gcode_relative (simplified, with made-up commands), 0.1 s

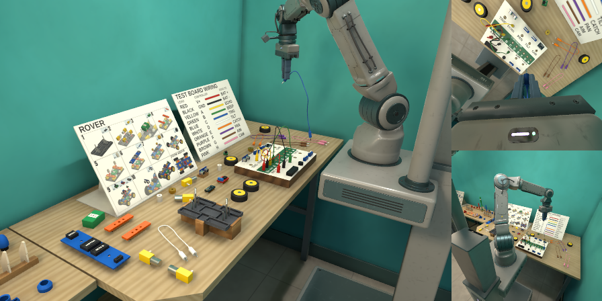R 447 -149 359, -4 -3 -100, 75 -66 -1, 10. Base. Camera -73 1168 609, 47 -80 -38, -85 -52 2

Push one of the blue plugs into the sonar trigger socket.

G91 G1 X1.5 Y2.0 Z0.1 A-0.3 B0.2 C1.4 S0.0
